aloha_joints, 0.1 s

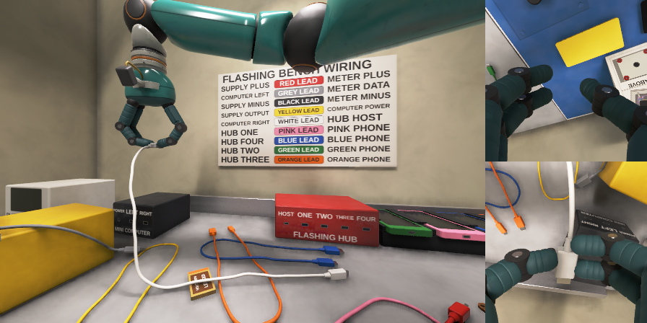R joints 128 39 -76 76 98 -97 -4, 561 -14 214, 14 -4 -99, 34 94 1, 10, tips 0 -15 129, 12 12 130, -12 13 131. L joints 103 129 -58 127 -68 91 144, 336 436 235, 19 9 -98, -45 90 0, 24, tips 0 21 146, 12 -20 147, -12 -20 147. Torso joints 406. Base. Head -25 0. Camera 180 -38 187, 91 -42 0, -42 -91 0
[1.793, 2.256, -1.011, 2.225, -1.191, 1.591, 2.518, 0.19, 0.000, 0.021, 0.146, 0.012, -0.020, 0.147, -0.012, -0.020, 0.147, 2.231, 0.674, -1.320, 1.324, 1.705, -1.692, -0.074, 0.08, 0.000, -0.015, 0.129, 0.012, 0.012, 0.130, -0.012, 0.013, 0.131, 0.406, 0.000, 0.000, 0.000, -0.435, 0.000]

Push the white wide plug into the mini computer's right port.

[1.789, 2.254, -1.017, 2.226, -1.193, 1.586, 2.518, 0.19, 0.000, 0.021, 0.146, 0.012, -0.019, 0.147, -0.012, -0.020, 0.147, 2.197, 0.595, -1.357, 1.201, 1.714, -1.651, -0.053, 0.00, 0.000, -0.009, 0.125, 0.012, 0.008, 0.128, -0.012, 0.007, 0.128, 0.408, 0.000, 0.000, 0.000, -0.435, 0.000]
